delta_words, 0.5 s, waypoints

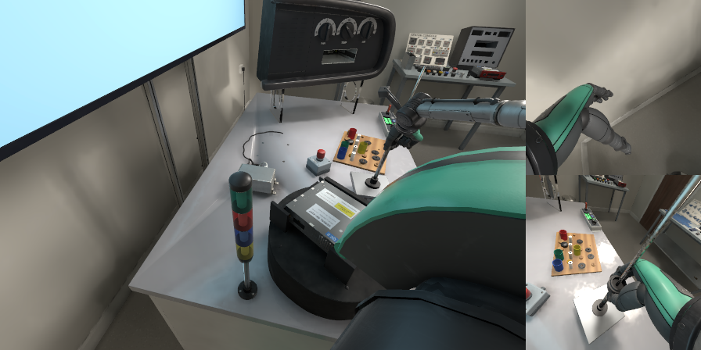R 426 414 662, -16 95 27, 86 0 52, 7, tips 14 40 123, 23 62 124, 6 61 125, -10 43 56, -22 42 51. L -498 464 47, 1 100 -1, 97 -1 -23, 96, tips 15 12 123, 21 -106 124, 4 -106 125, -13 -107 122, -28 -104 102. Base. Head -42 38. Camera 1412, 1 64 77, 100 -2 0

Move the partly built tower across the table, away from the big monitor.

R right 16 down 23 near 7 tipaway 0 close 7t505528486i498486495m499484492r500500500l501499501 L left 2 near 2 tipaway 0 B500500500
